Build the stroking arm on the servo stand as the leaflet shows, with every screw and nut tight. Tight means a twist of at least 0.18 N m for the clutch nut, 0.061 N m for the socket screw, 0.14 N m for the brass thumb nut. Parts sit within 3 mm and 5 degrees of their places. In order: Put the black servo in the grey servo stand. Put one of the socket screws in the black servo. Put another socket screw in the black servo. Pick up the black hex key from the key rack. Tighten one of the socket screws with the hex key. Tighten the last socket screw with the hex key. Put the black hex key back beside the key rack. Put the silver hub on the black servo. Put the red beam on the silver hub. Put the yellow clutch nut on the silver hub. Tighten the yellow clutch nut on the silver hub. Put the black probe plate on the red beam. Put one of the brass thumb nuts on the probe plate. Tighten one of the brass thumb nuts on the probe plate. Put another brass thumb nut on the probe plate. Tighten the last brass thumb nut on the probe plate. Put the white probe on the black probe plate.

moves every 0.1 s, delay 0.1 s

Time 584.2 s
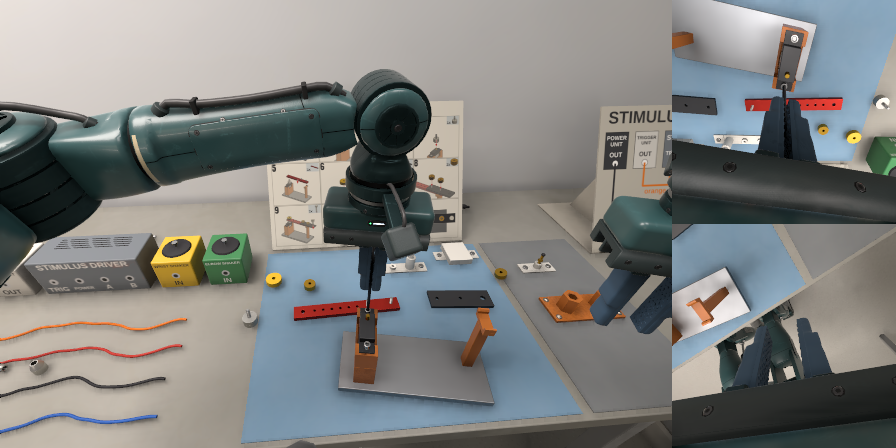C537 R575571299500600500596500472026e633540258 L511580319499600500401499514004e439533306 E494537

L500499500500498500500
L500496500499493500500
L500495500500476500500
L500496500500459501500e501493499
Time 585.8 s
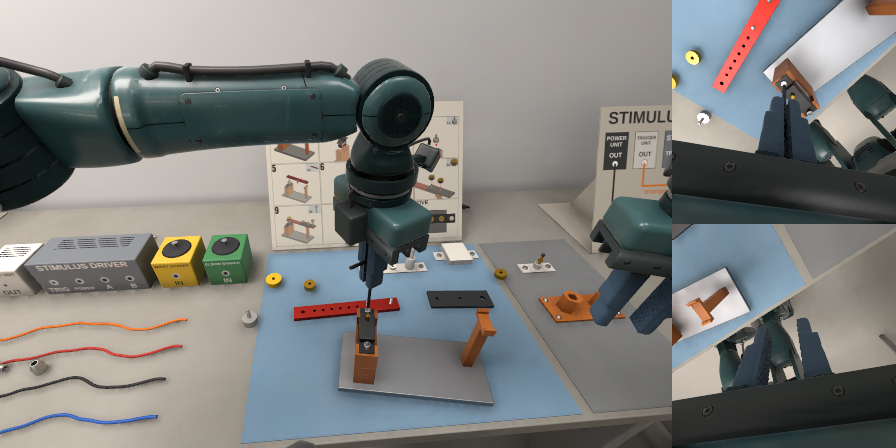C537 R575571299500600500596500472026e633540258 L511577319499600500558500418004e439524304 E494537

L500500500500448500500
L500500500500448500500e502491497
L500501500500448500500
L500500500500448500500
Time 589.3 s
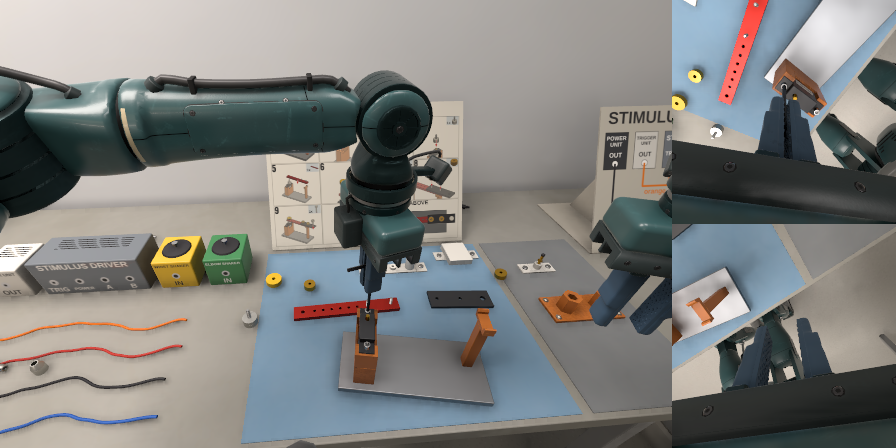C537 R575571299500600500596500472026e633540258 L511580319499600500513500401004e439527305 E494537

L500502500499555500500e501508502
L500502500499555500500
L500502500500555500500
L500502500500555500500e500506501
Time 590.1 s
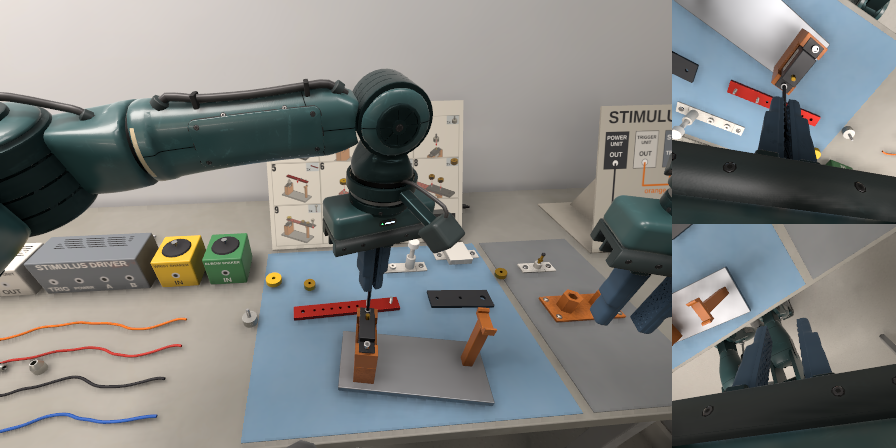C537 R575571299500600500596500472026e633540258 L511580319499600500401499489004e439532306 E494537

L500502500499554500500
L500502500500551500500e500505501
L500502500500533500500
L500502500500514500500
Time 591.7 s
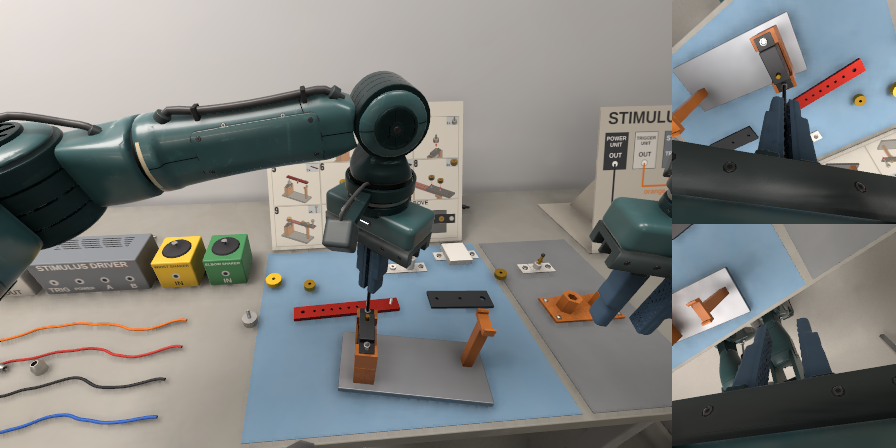C537 R575571299500600500596500472026e633540258 L511580319499600500422500562004e439534306 E494537

L500496500500491501500
L500495500500493500500
hold
hold
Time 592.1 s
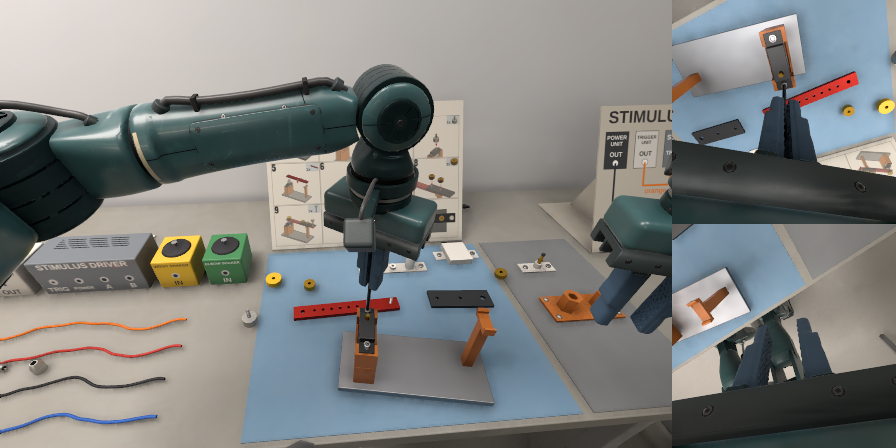C537 R575571299500600500596500472026e633540258 L511578319499600500414499551004e439533306 E494537

hold
R510494491500490500500 L500494500500485500500
R518488482500482500500 L500489500499472500500
R517489482500485500500 L500490499499474500500
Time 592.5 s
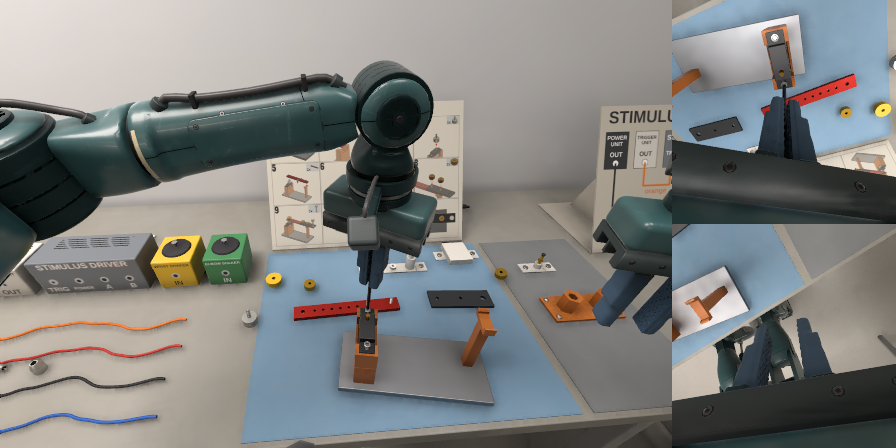C537 R577569297500600500598500481026e634541253 L511576319499600499408500538004e439531306 E494537

R510494489500491500500 L500496499500483500500
R506497494499494500500 L500499500500488500500
R506497494499495500500 L500499500500489500500e500495499
R507496493500495500500 L500498499500489500500
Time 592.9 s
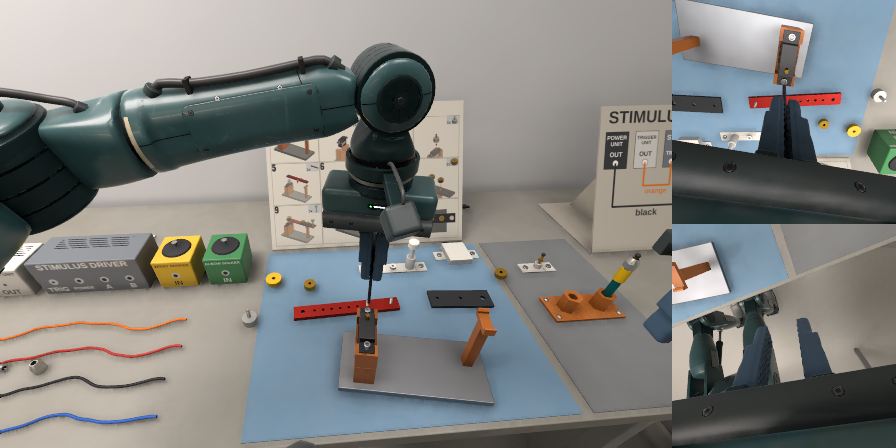C537 R581566292500600500600500495026e634543249 L512575319500600499401500514004e439530306 E494537

R507496493500495500500 L500498499500488500500
R506497494500495500500e501498488 L500499499500488500500e500499499
R506496494500494500500e501493485 L500499500500489500500e500500500
R513494487499489500500e500493474 L500497499499480500500
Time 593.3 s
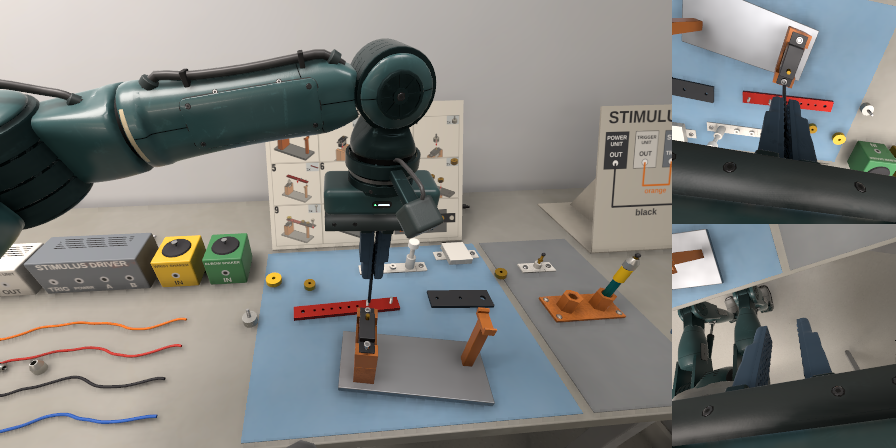C537 R584565289500600500600500502026e635543244 L511574319500600499400500496004e439529305 E494537

R522490478500483500500e499492458 L500495497499464500500e498492498
R526491473500479500500e496491446 L500494496500454500500e497488497
R526494472500478500500e491490443 L499493495500452500500e497488497
R518496481500483500500e491493459 L499494495499452500500e497489497
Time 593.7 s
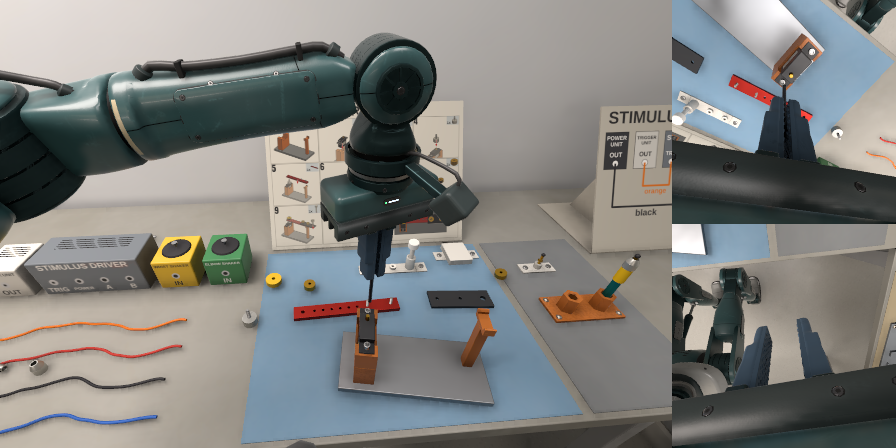C537 R593562280500600500596500527026e633540224 L511572318500600499416500446004e438525305 E494537

R509498492 L499496494499451500500e498490497
R502500499 L500497494499451500500e497489496
L500497493499451500500e497488496
L499497493500451500500e497488496
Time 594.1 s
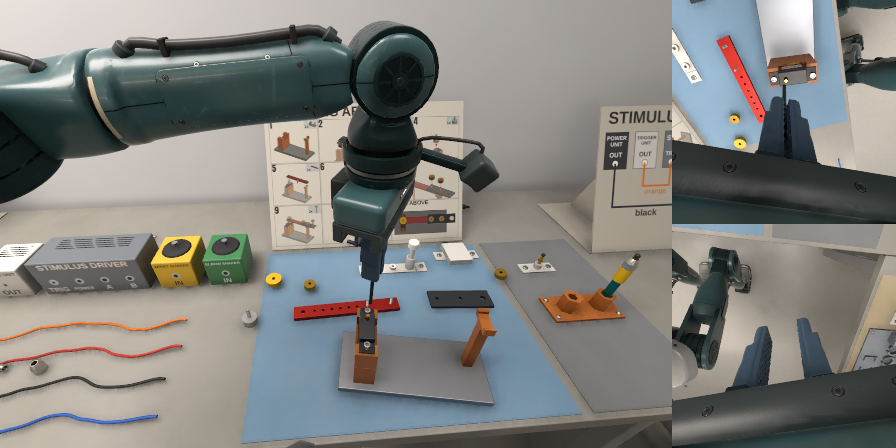C537 R597561276500600500593500537026e632539219 L511570315501600499472499404004e437520303 E494537

L499498493500451500500e497487495
L499499493499451500500
R500500500500499500500 L499499492499451500500
L499499492500451500500
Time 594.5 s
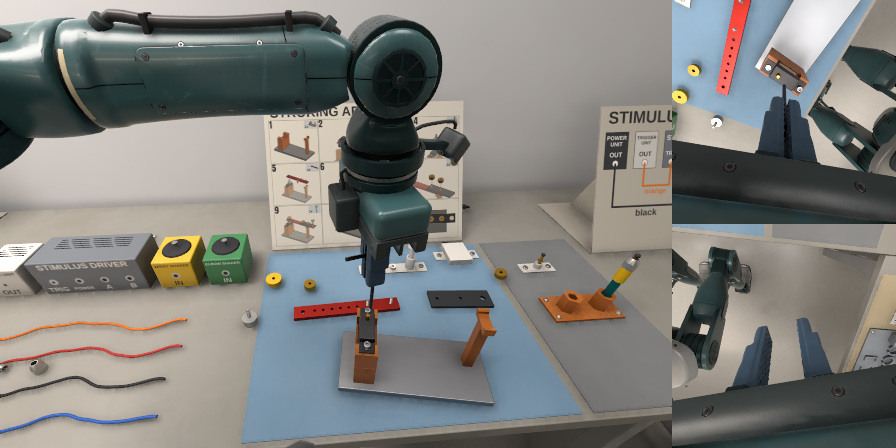C537 R597561276500600500593500537026e632539219 L511569312501600500542500409004e436515301 E494537

L499501492499451500500e501484493
L499501493499451500500
L499501493499451501500
L499502493499451501500
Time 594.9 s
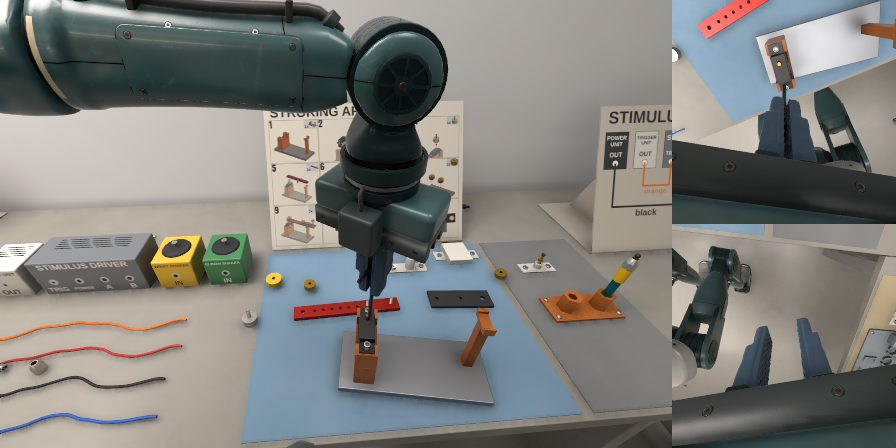C537 R597561276500600500592500538026e632539219 L510569309501600501592500460004e436509298 E494537

L500503494500451500500e503485492
L500503495500451500500e503484491
L499503495499451500500e504485491
L499506497499455500500
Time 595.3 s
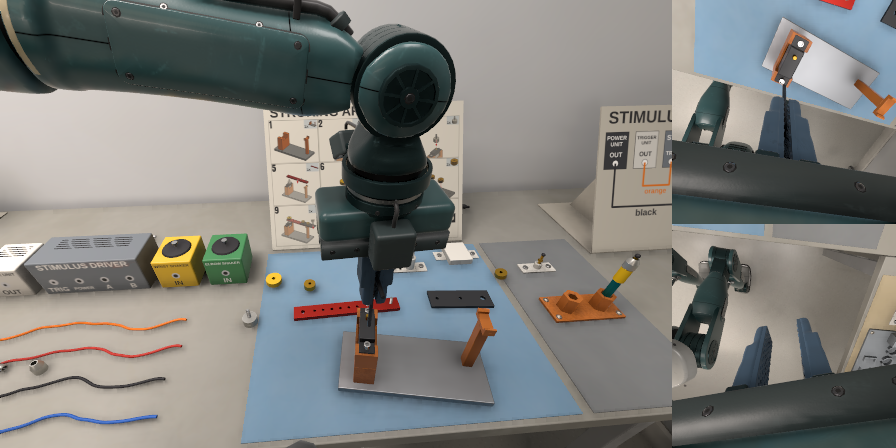C537 R597561276500600500592500538026e632539219 L510571306499600500595501530004e438503295 E494537

L500510498499461500500
L500509499500474500500
L500504500500489500500
hold
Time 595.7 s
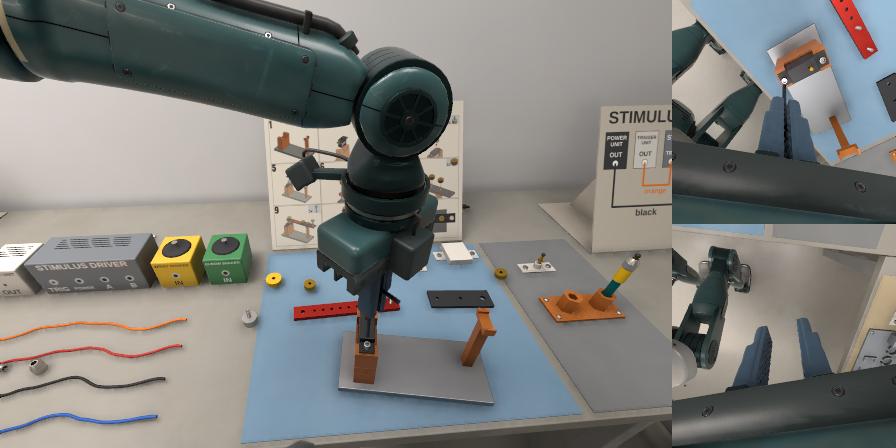C537 R597561276500600500593500538026e632539219 L510574305499600499572501570004e439501294 E494537

hold
L500500500500500500500
Le496513508
Le493528517
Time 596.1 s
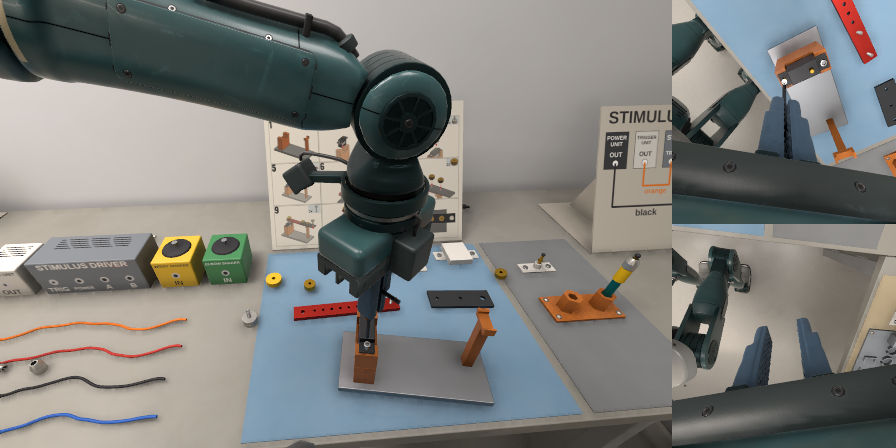C537 R596561276500600500592500538026e632539219 L510574305499600499570501571004e438503295 E494537

L500500500e493535519
Le495536517
Le498539516
Le499540514
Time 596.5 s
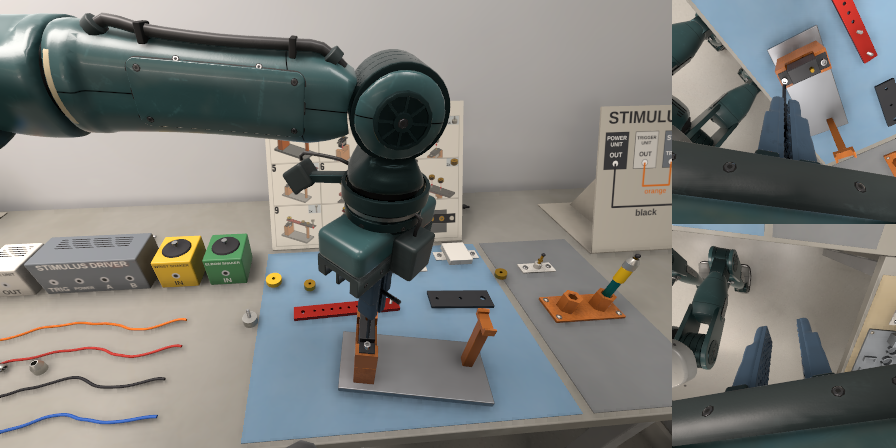C537 R597561276500600500592500538026e632539219 L510574305499600499570501571004e436514301 E494537

Le503541512
L500500500e506543510
Le509543508
Le511541505
